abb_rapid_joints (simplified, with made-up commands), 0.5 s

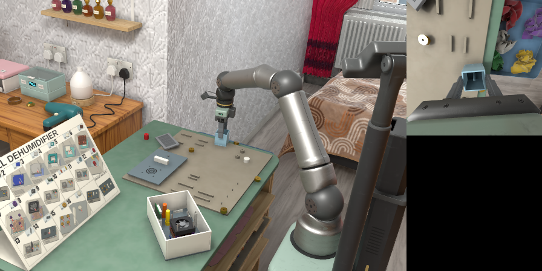R joints 32 34 0 80 0 66 -44, 537 -312 62, 0 0 -100, 21 -98 0, 49. Torso joints 290. Base. Camera -121 1188 921, 39 -79 -47, -88 -47 5
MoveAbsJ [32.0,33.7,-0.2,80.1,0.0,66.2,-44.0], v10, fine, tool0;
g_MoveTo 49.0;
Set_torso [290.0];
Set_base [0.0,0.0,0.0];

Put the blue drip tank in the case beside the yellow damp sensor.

MoveAbsJ [31.4,30.5,0.2,78.5,-0.2,70.9,-44.5], v100, fine, tool0;
g_MoveTo 39.9;
